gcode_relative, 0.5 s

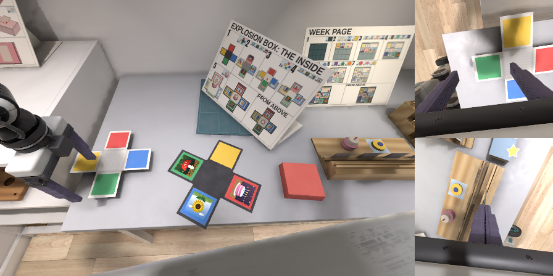R 274 -695 168, 15 0 -99, -99 -3 -15, 0. L 398 278 116, 0 0 -100, 99 -11 0, 108. Base. Head -10 54. Camera 142 -13 565, 58 -10 -81, -17 -98 0

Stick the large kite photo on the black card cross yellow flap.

T1 G91 G1 X33.5 Y136.3 Z2.0 A0.3 B-0.8 C31.2 S0.4
